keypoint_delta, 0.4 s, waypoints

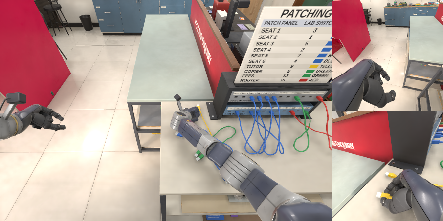R 117 661 612, -21 70 68, 95 -1 30, 1, tips 17 35 124, 16 58 126, 6 44 73, -10 40 65, -21 39 58. L -364 432 345, 46 85 28, 53 -1 -85, 15, tips 15 -26 124, 15 -69 125, 7 -43 74, -10 -40 66, -22 -39 60. Base. Head 0 47. Camera 1494, 0 73 68, 100 0 0

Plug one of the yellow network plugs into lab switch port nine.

R501485500503502499495502497t501521492i503479491m500500496r500500496l501500496 L500500501497500503502500495t500500500i500500500m500500500r500500499l500500500 B500500500 E499500
